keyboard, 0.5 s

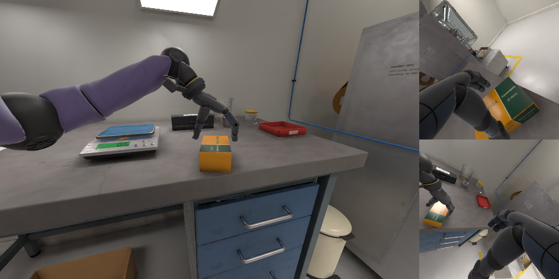R 129 -129 154, 0 100 0, 49 0 87, 83, tips 17 -11 104, 26 92 107, 7 92 107. L 14 115 378, 1 100 0, -100 1 5, 83, tips 17 11 104, 26 -92 107, 7 -92 107. Camera 190, 0 32 95, 100 0 0

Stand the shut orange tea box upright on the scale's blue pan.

L> f24
